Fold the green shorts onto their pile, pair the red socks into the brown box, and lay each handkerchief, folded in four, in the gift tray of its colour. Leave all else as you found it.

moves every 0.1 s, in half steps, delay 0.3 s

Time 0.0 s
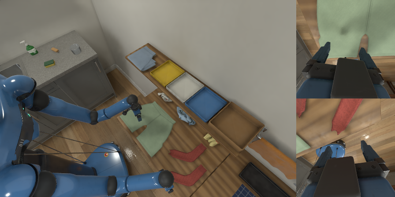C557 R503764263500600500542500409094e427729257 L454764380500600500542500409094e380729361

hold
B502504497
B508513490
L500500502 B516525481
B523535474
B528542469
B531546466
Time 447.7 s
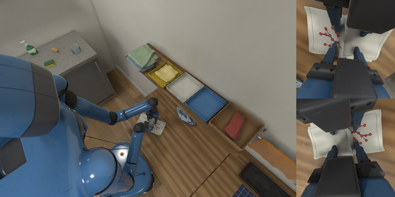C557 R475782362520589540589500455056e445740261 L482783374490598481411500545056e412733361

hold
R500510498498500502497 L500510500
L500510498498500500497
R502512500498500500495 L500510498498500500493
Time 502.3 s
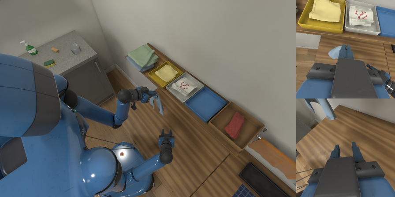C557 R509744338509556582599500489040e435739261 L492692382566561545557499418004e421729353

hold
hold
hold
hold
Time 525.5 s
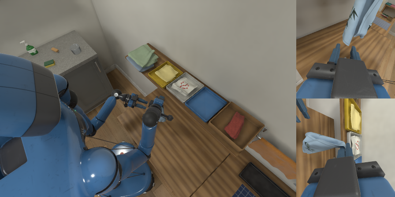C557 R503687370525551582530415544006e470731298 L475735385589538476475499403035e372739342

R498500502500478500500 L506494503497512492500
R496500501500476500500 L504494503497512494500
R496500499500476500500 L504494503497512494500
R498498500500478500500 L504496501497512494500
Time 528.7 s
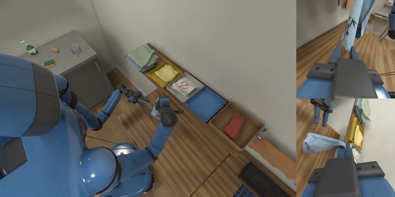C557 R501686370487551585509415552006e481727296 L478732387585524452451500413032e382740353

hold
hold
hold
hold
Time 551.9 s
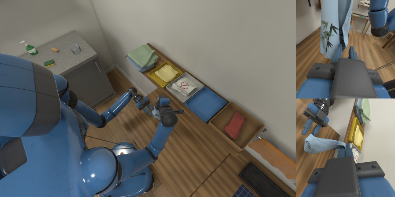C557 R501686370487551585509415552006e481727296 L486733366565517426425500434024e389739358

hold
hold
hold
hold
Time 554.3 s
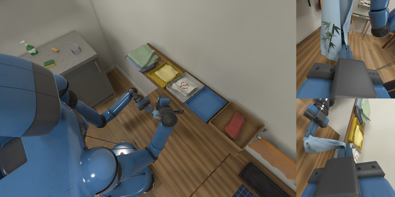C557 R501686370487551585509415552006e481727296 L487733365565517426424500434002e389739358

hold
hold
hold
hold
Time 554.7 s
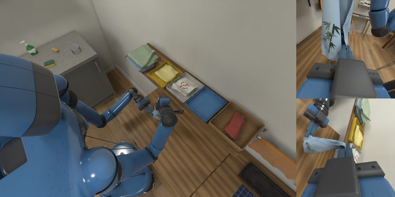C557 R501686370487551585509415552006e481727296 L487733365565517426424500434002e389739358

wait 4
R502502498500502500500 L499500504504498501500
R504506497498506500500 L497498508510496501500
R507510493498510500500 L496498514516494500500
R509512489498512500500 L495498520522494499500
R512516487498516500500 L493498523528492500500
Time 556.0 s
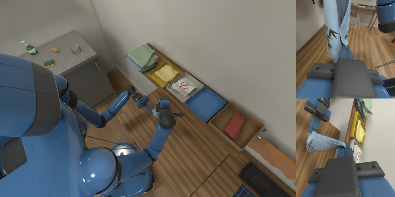C557 R503690368496553585514416553006e478729294 L486733370569529433428512431002e388739358

R512522487496518499500 L495492526530490500500
R511522489496518501500 L495492526530490500500
R511524489498518502500 L495492524530490500500
R509524489498518500500 L497490524530490502500
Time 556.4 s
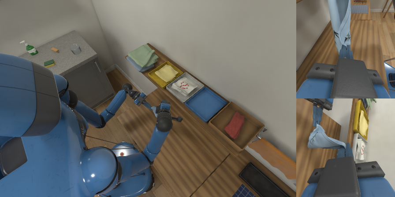C557 R506694366506555584521417552006e474732290 L485732376573543447434528431002e388739358

R509524489498516500500 L497488524530490502500
R509526489498516502500 L497488524530488502500
R509526489498516502500 L497488526530488502500
R507526491498516502500 L495486526530488502500
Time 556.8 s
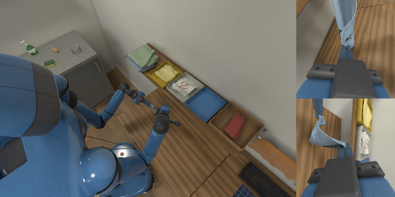C557 R509700363517557581529419551006e468735287 L484730381576554464438543434002e387739357

R507528491496516503500 L495482524528488502500
R507530491496516501500 L497482524528486504500
R507530491498516502500 L497482524530486504500
R507532491498516502500 L497480524530486502500
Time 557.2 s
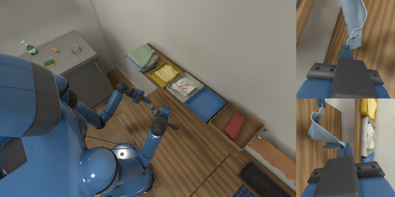C557 R511705361526558577536420548006e463737283 L483727387578561485443557441002e387739356

R508532489498516502500 L497480522528488502500
R507530491498516502500 L497480520528488504500
R505528493498514502500 L497480520526488503500
R503522494498510502500 L498484514518492500500
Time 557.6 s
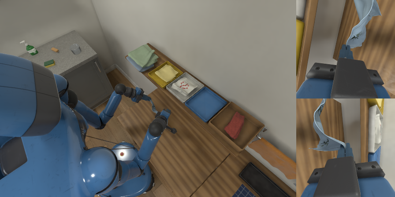C557 R512712359534561572543422545006e458738279 L482723392577564507448568449002e388739355

R503514496500508500500 L499492508512496500500
R500506498500504500500 L499496504506498501500
hold
hold
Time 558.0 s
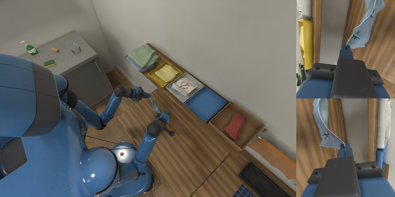C557 R514718357540562567549423542006e454739275 L482719396574563524450575458002e389739355

hold
hold
hold
hold
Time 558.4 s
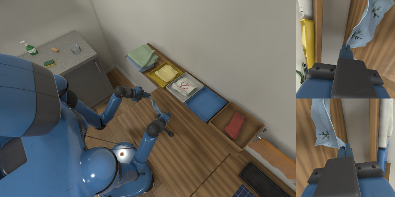C557 R514719357542562566549423541006e453739274 L482719397574562526450576459002e389739355

hold
hold
hold
hold
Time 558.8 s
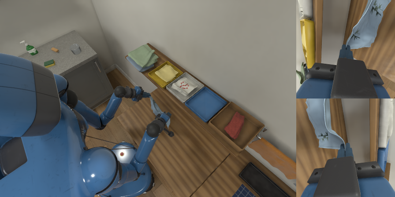C557 R514719357542562566549423541006e454739274 L482719397574562526450576459002e389739355

hold
hold
hold
hold
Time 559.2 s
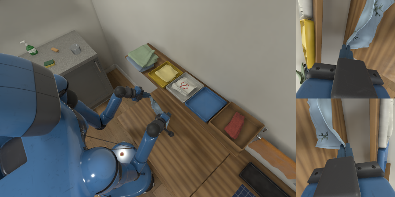C557 R514719357542562566549423541006e454739274 L482719397574562526450576459002e389739355

hold
hold
hold
hold
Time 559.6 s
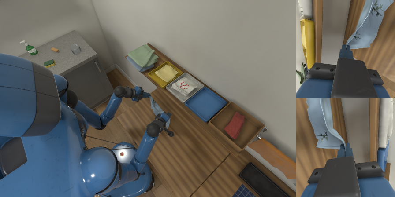C557 R514719357542562566549423541006e454739274 L482719397574562526450576459002e389739355

hold
hold
hold
hold
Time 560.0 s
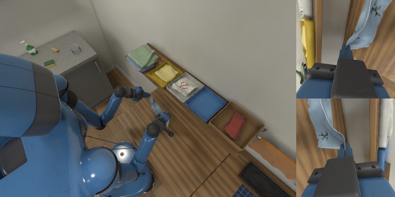C557 R514719357542562566549423541006e454739274 L482719397574562526450576459002e389739355

hold
hold
hold
hold
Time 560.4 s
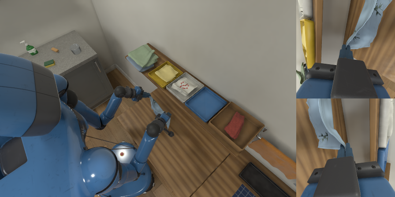C557 R514719357542562566549423541006e454739274 L482719397574562526450576459002e389739355

hold
hold
hold
hold
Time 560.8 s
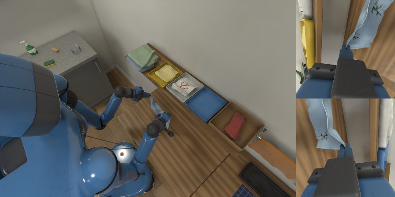C557 R514719357542562566549423541006e454739274 L482719397574562526450576459002e389739355

hold
hold
hold
hold
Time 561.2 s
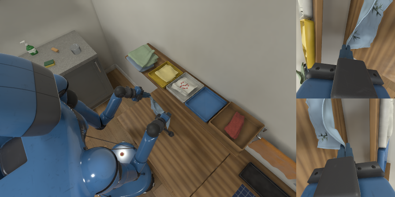C557 R514719357542562566549423541006e454739274 L482719397574562526450576459002e389739355

hold
hold
hold
hold
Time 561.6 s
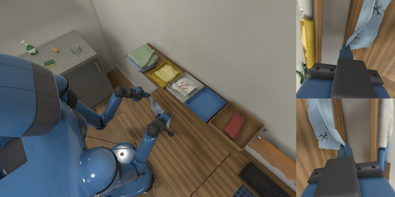C557 R514719357542562566549423541006e454739274 L482719397574562526450576459002e389739355

hold
hold
hold
hold
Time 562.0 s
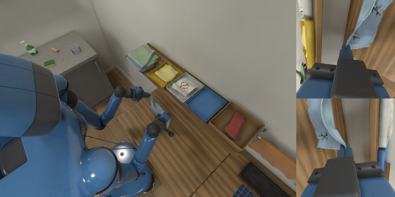C557 R514719357542562566549423541006e454739274 L482719397574562526450576459002e389739355

hold
hold
hold
hold
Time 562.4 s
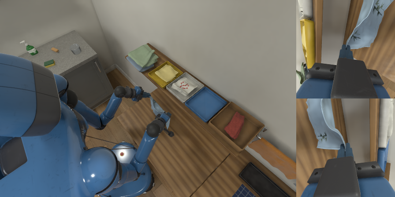C557 R514719357542562566549423541006e454739274 L482719397574562526450576459002e389739355

hold
hold
hold
hold
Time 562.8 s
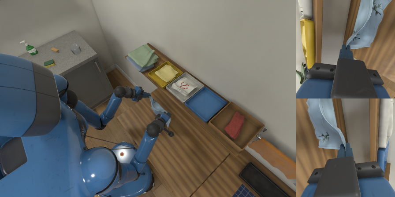C557 R514719357542562566549423541006e454739274 L482719397574562526450576459002e389739355

hold
hold
hold
hold
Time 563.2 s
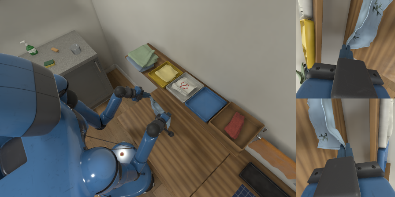C557 R514719357542562566549423541006e454739274 L482719397574562526450576459002e389739355

hold
hold
hold
hold
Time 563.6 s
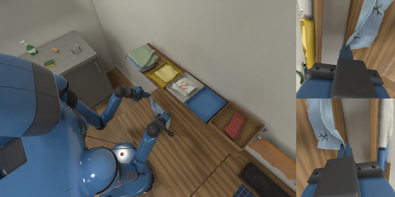C557 R514719357542562566549423541006e454739274 L482719397574562526450576459002e389739355

hold
hold
hold
hold
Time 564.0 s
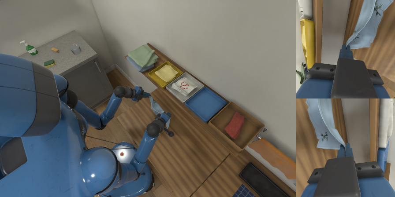C557 R514719357542562566549423541006e454739274 L482719397574562526450576459002e389739355

hold
hold
hold
hold
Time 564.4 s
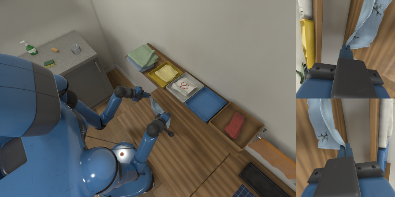C557 R514719357542562566549423541006e453739274 L482719397574562526450576459002e389739355

R508500503 L503500506
R515502510500500502500 L510502515
R524506517499500504500 L519508525500500502500
R529510522499500504500 L524516529
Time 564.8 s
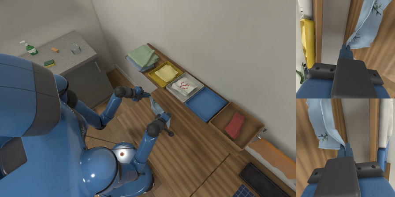C557 R514719357542562566549423541006e454739274 L482719397574562526450576459002e389739355

R527524522 L527528526500500502500
R522536519498500502500 L522538519498500502500
R511544508498500502500 L509544507498500502500
R498548498500500502500 L496548497500500502500
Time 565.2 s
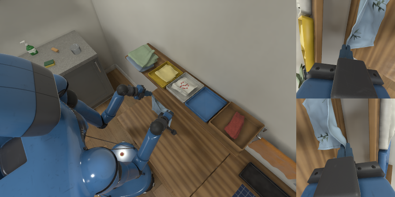C557 R518721361540563566551425541006e457738278 L485721402573563526449576459002e392739357

R485546488500500502500 L485546488500500502500
R477542479 L476540481
R469538474498500502500 L471538476
R467536474 L469536476500500502500
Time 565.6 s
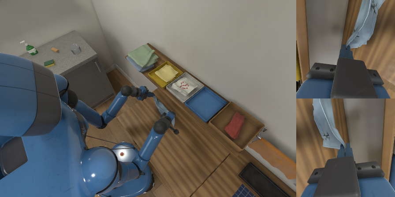C557 R521730363539565566552426542006e455739276 L488731404572565525448574458002e390739356

R469538476 L469536476
R469540478 L471538476
R471540476500500502500 L471540476498500502500
R471540476 L471540476
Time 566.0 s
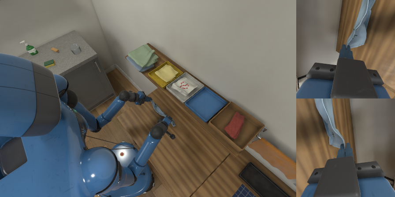C557 R515739358538566565553427543006e448740267 L482739399571566525447573458002e380740350

R471540476498500502500 L471540476
R471538476498500502500 L469540476498500502500
R471538476 L469540476
R471538476498500502500 L471540476
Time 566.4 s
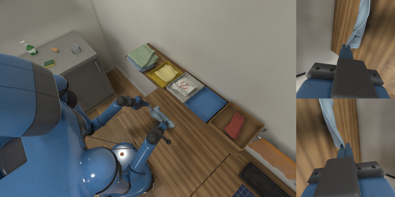C557 R509748353538566565554427543006e440739257 L476748394570567524446572457002e369739344

R471538476 L471538476500500502500
R471538476500500502500 L469536476
R471538476500500502500 L469536476498500502500
R469536476498500502500 L471536474
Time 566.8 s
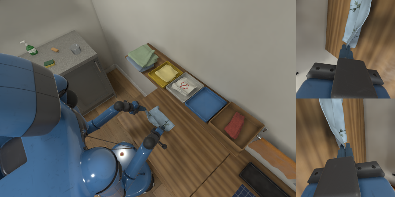C557 R502757347537568564554429544006e433738249 L469757389570567523446572456002e359737339

R469536474 L471536474498500502500
R469536474498500502500 L469536474
R469536474 L469536474500500502500
R467534474500500502500 L467536474500500502500
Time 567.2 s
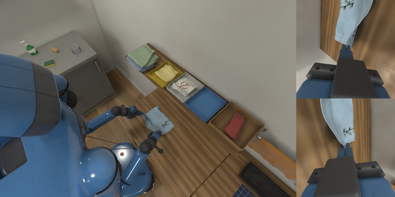C557 R496765342536569563555430545006e428735240 L463765383569569523445570455002e350734336

R465532473499500504500 L465532473498500502500
R465528471 L461528473498500502500
R465524471498500502500 L463524471497500504500
R469518474498500502500 L467518474
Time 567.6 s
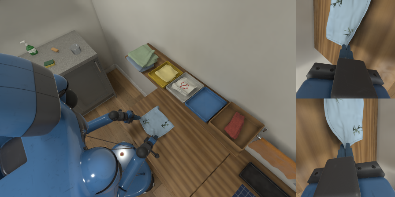C557 R489773336535570562556431545006e425731232 L456773377568570522444569455002e341731335

R476512481 L476512481
R483508488498500502500 L484508486
R491504493
hold
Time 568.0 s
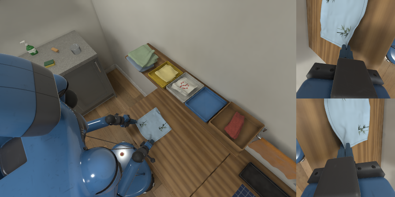C557 R481778330534571561557432546006e424727224 L448779371567571521443567453002e333726335

hold
hold
hold
hold
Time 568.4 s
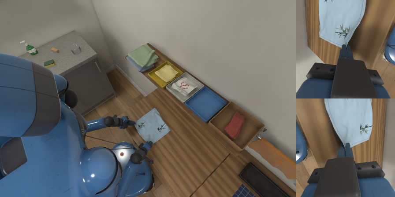C557 R479779328534572561558433547006e425726221 L446780369567572521443567453002e330725337

hold
hold
hold
hold
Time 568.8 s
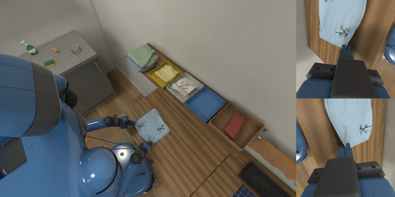C557 R479779328534572561558433547006e425726221 L446780369567572521443567453002e330725337

hold
hold
hold
hold
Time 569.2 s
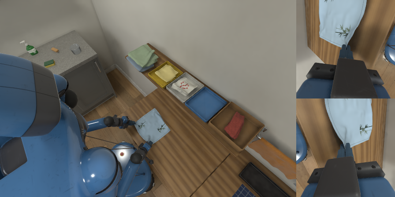C557 R479779328534572561558433547006e425726221 L446780369567572521443567453002e330725337

hold
hold
hold
hold
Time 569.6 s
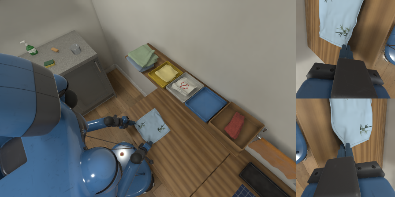C557 R479779328534572561558433547006e425726221 L446780369567572521443567453002e330725337

hold
hold
hold
hold
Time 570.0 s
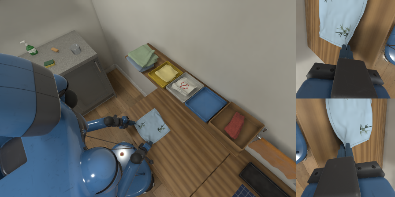C557 R479779328534572561558433547006e425726221 L446780369567572521443567453002e330725337

hold
hold
hold
hold
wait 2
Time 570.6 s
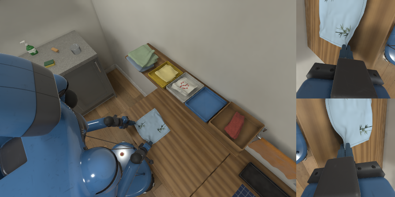C557 R479779328534572561558433547006e425726221 L446780369567572521443567453002e330725337

hold
hold
hold
hold
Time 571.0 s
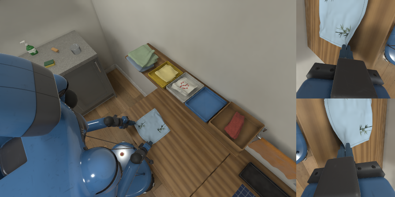C557 R479779328534572561558433547006e425726221 L446780369567572521443567453002e330725337

hold
hold
hold
hold
hold
